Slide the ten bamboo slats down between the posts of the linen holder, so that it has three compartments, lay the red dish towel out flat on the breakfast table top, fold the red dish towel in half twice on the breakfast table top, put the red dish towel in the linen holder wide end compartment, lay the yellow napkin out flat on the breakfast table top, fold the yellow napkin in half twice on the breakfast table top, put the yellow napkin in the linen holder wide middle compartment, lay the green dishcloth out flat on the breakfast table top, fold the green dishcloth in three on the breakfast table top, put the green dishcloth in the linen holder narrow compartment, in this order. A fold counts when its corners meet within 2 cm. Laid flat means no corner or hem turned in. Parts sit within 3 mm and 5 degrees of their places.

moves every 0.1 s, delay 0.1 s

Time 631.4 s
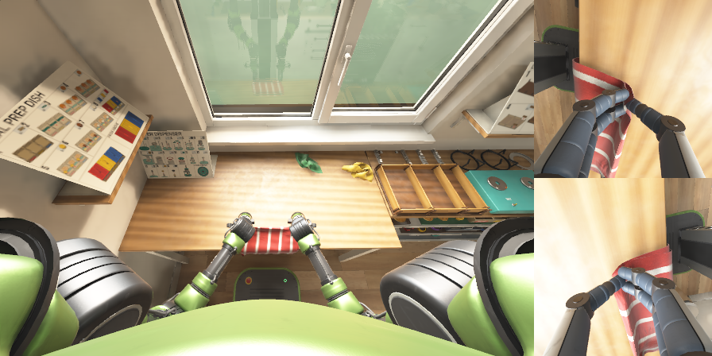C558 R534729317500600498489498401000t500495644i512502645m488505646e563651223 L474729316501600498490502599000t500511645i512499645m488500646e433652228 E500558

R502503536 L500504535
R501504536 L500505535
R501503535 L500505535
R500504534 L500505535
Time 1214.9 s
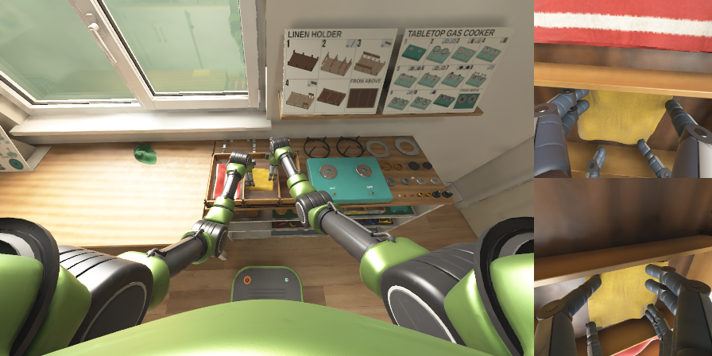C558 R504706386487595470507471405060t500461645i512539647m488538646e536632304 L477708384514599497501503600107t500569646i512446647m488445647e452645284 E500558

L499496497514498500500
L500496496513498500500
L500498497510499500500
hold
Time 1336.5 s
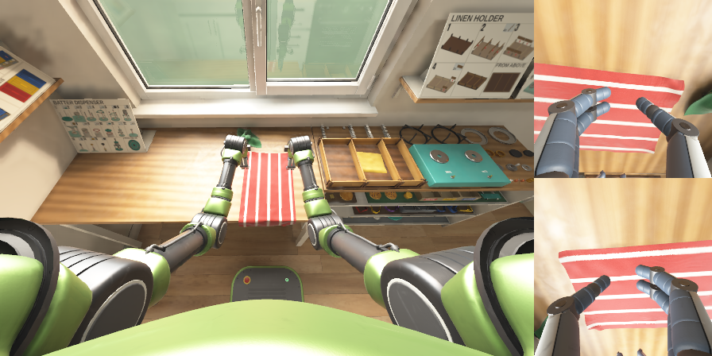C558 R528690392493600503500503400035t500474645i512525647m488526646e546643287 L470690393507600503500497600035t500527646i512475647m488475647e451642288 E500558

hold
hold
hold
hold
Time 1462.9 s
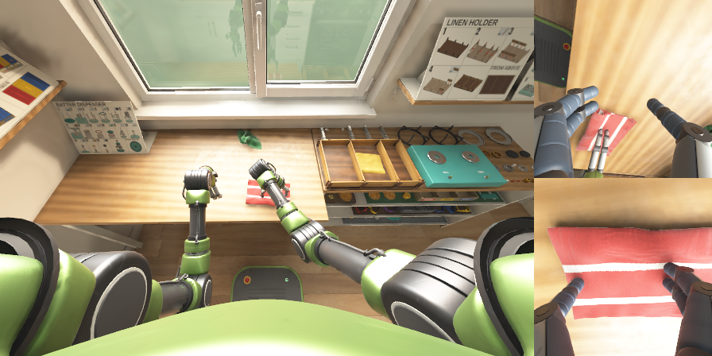C558 R508710357499600500400499500110t500436645i512563646m488563646e533644282 L439683351507599510470493595067t500542645i512458646m488458646e444654247 E500558

R498501501500490500500i500500501
R498500501500488500500t500500501
R498500502500486500500
R499501502501484499500
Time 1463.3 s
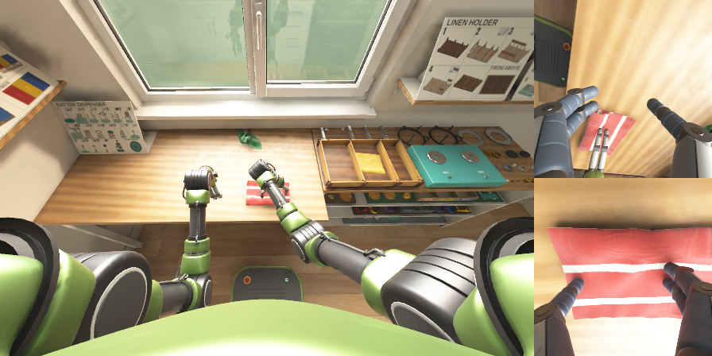C558 R508710358499600500400499492111t500436645i512564647m488563646e533645282 L439683351507599510470493595067t500542645i512458646m488458646e443654247 E500558

R499501502501484499500
R498502502500483500500
R497502501500484500500
R497502501500483500500
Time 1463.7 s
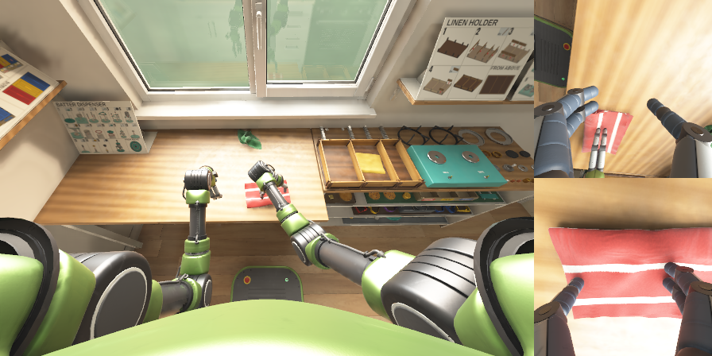C558 R507710359499600500403499476111t500435646i512564647m488563646e534645280 L439683351507599510470493595067t500542645i512458646m488458646e444654247 E500558

R497502501500483500500t500501500i500498500
R497502502500483500500
R497501503501483500500
R496501503501482500500t500501500
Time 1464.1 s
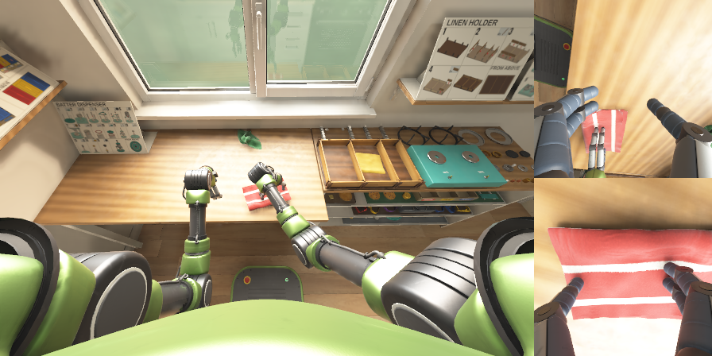C558 R506710360499600499408499461111t500435646i512563647m488563646e534646279 L439683352507599510470493595067t500542645i512458646m488458646e444654247 E500558

R496501503500482500500
R496501503500482500500
R496501503500482500500
R496501503500482500500t500501499
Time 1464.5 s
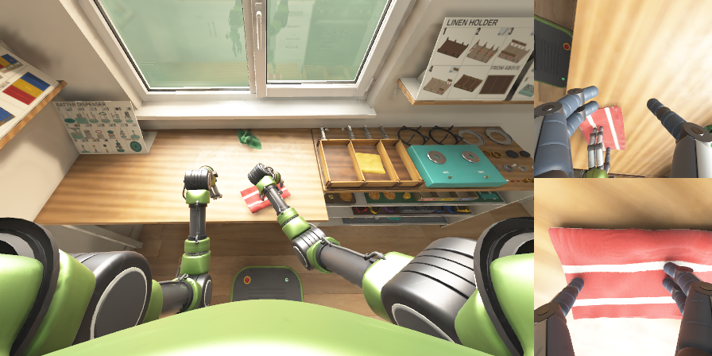C558 R505710361500600499418500443110t500436646i512563647m488563647e535647278 L439683352507599510470493595067t500542645i512458646m488458646e444654247 E500558

R496501502500482500500
R496501501500482500500t500501500
R497501501500482500500
R497501500500482500500
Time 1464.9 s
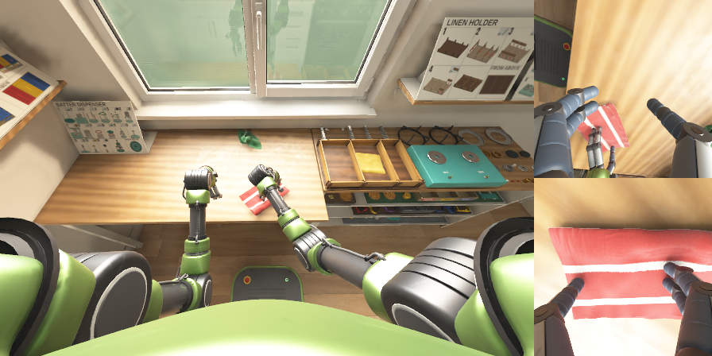C558 R503710362500600499430499428110t500436645i512563647m488563647e535647276 L439683351507599510470493595067t500542645i512458646m488458646e444654247 E500558

R497501499501483501500
R497501499501483501500
R497501498500482500500
R497501498500482500500
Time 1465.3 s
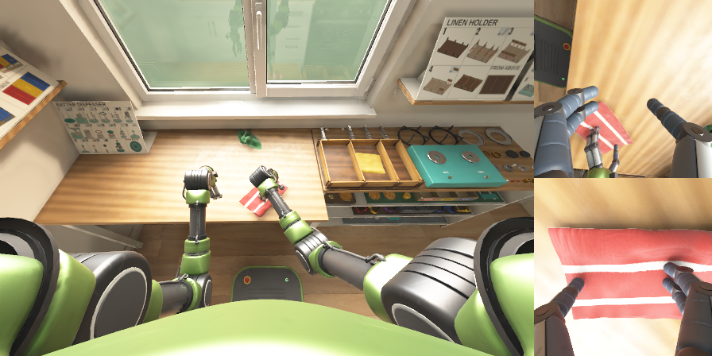C558 R502710363499600499445499417110t500436645i512563647m488563647e537648274 L439683351507599510470493595067t500542645i512458646m488458646e444654247 E500558

R497501498500482500500
R498501497500482500500t500500501m500499500
R498501496500482500500
R498501496500483500500
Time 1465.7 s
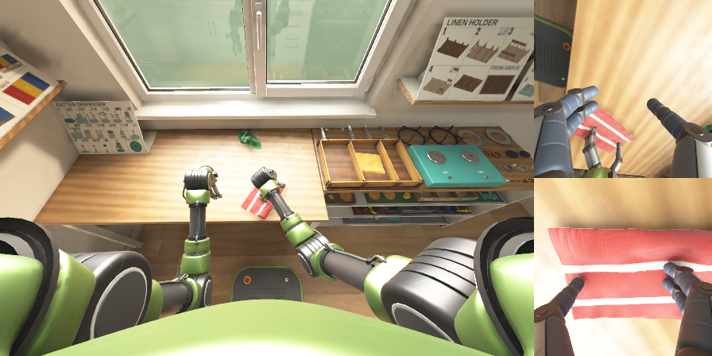C558 R501710363500600499462499408110t500436645i512563647m488563647e538649272 L439683351507599510470493595067t500542645i512458646m488458646e444654247 E500558

R498501496500483500500
R499501495500484500500
R500501494500484500500t500502500m500501500
R500501493500485501500
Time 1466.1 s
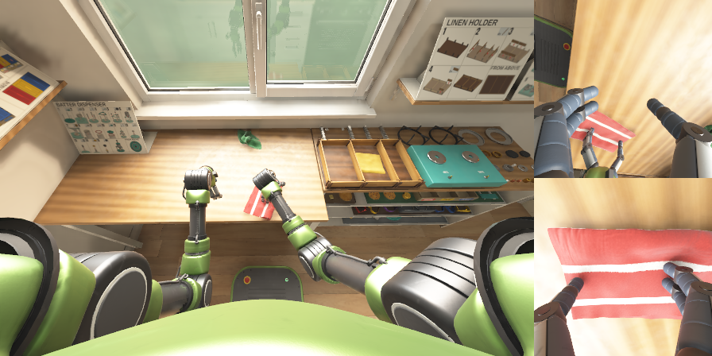C558 R500710362500600499479499402110t500435646i512563647m488562647e539650270 L439683352507599510470493595067t500542645i512458646m488458646e443654247 E500558

R500501492500485500500
R499500492500485500500
R499501491500486500500
R499501490500488500500
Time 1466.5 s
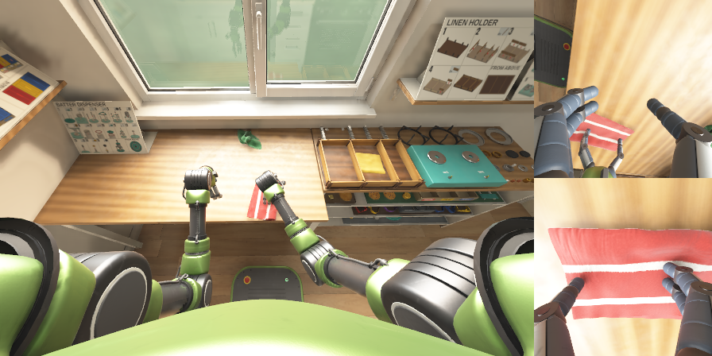C558 R500710360500600499495499400109t500436645i512562647m488563647e541651267 L439683352507599510470493595067t500542645i512458646m488458646e443654247 E500558

R500501488500492500500
R500501486
R500502485i500501500
R500502483t500501501
